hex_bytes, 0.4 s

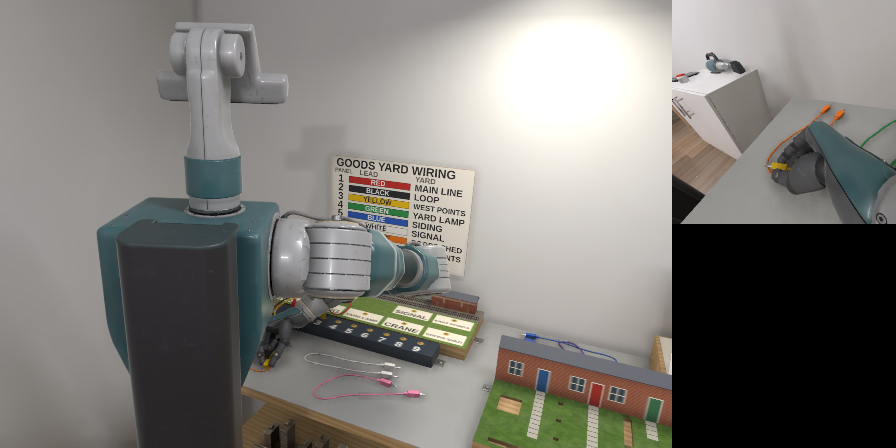R -142 662 1043, -18 71 -69, -97 0 25, 0, tips 16 35 125, 16 58 126, 6 43 74, -10 40 66, -21 39 59. Camera 675, 1 30 95, 100 -2 0

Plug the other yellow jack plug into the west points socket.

800800800800800800FFF80E8857C18167777BE8038017D08017FF7D18097FF7DC
